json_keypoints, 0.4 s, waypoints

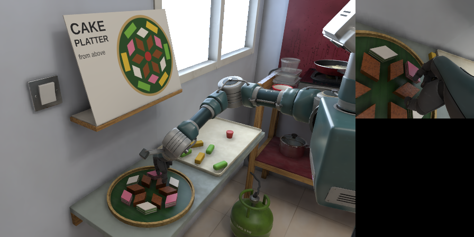R 576 -84 49, 0 -1 -100, 71 -71 1, 23, tips 15 20 124, 15 73 126, 6 44 74, -10 40 66, -22 39 59. Base. Camera 238 673 666, 31 -85 -42, -94 -34 1
{"arm": {"points": [575.8, -83.2, 168.7, 560.8, -68.7, 48.6, 591.2, -99.1, 48.8], "thumb": [14.9, 20.4, 124.2], "index": [15.2, 73.3, 125.5], "middle": [6.1, 43.5, 73.9], "ring": [-9.8, 40.1, 66.0], "little": [-21.6, 39.0, 59.2]}, "base": [0.0, 0.0, 0.000]}

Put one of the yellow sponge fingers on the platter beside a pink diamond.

{"arm": {"points": [577.0, -85.7, 173.2, 559.9, -69.0, 53.0, 594.6, -103.7, 53.3], "thumb": [14.9, 14.9, 124.2], "index": [15.2, 78.8, 125.5], "middle": [5.8, 43.9, 73.3], "ring": [-9.8, 40.1, 66.1], "little": [-21.0, 38.7, 59.5]}, "base": [-0.1, 0.2, 0.000]}
